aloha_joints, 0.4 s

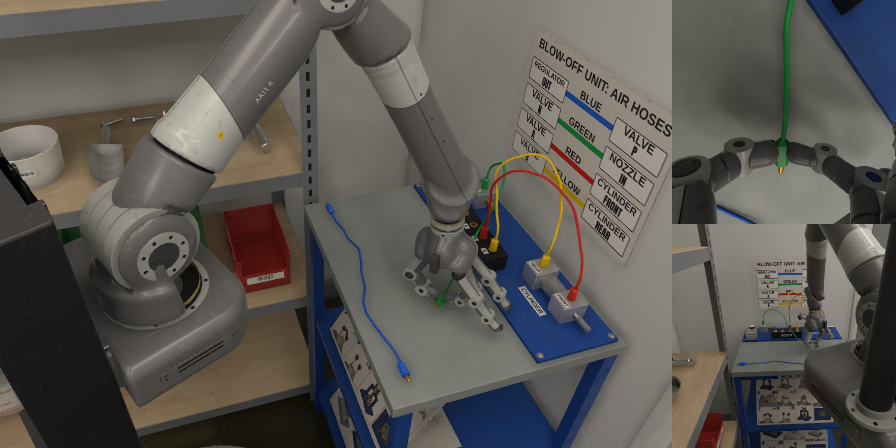R joints 0 44 -17 112 11 28 34, 551 -144 30, 3 -8 -100, 35 -93 9, 6, tips 0 -17 158, 30 115 165, 0 12 160, -30 115 166. Torso joints 855. Base. Camera -125 -590 870, 51 58 -64, 75 -66 1
[-0.006, 0.761, -0.300, 1.950, 0.194, 0.491, 0.586, 0.04, 0.000, -0.017, 0.158, 0.030, 0.115, 0.165, 0.000, 0.012, 0.160, -0.030, 0.115, 0.166, 0.855, 0.000, 0.000, 0.000]

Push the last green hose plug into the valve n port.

[-0.060, 0.618, -0.322, 2.102, 0.325, 0.266, 0.722, 0.00, 0.000, -0.007, 0.153, 0.030, 0.109, 0.169, 0.000, -0.003, 0.151, -0.030, 0.116, 0.164, 0.855, 0.000, 0.000, 0.000]
